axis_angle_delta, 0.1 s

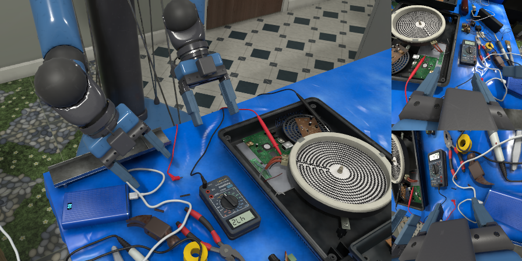R 645 -202 792, 25 46 -85, 12 -89 -45, 70. L 604 -25 818, 74 -3 -67, -4 -100 0, 77. Camera 1073 -355 1287, -64 38 -67, 50 86 2

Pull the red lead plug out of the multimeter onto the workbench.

right position: -0.2 -1.3 1.9; rotation: -0.37 -0.93 0.00 3.9
left position: 0.0 0.0 0.0
